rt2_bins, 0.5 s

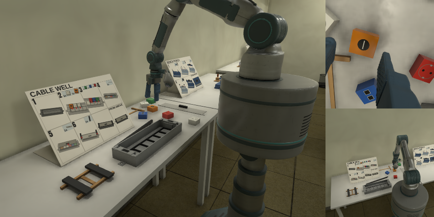R 614 23 85, 0 0 -100, -100 -5 0, 62. Base. Camera -299 871 469, 67 -66 -34, -70 -71 0

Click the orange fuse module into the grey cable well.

0 133 125 102 128 127 126 79 128 128 128
